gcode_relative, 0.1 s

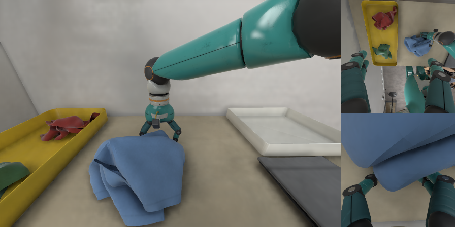R 539 33 16, 0 0 -100, 0 100 0, 75, tips 0 -47 146, 12 46 147, -12 46 147. L 509 297 474, 0 0 -100, 0 -100 0, 126, tips 0 75 145, 12 -74 147, -12 -74 147. Base. Head 0 26. Camera 200 0 291, 90 0 -43, 0 -100 0

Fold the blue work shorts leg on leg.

T1 G91 G1 X0.0 Y0.0 Z0.0 A0.0 B0.0 C0.0 S68.3
T1 M100 (thumb) 0.0 2.2 0.0
T1 M100 (index) 0.0 -3.0 0.0
T1 M100 (middle) 0.0 -2.8 -0.1
